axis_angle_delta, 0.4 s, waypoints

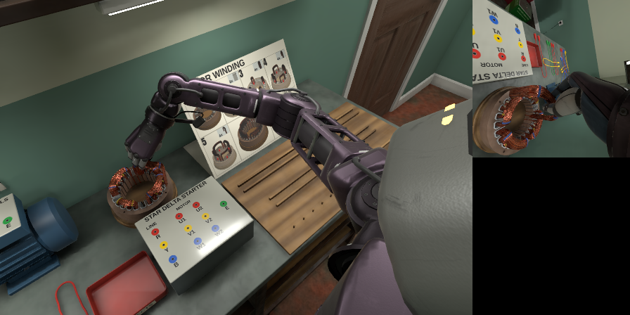R 562 -224 191, 43 3 -90, -5 100 1, 0, tips 13 33 105, 14 49 105, 6 37 58, -8 34 52, -18 34 46. Base. Camera 161 58 674, 32 -59 -74, -90 -43 -4

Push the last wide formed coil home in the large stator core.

position: 4.5 5.3 -0.8; rotation: 0.07 0.01 1.00 6.2; thumb: 0.1 0.6 -0.2; index: 0.0 -0.4 -0.1; middle: 0.0 0.0 0.0; ring: 0.0 -0.1 0.1; little: 0.0 0.0 0.0
base: 0.0 0.0 0.0
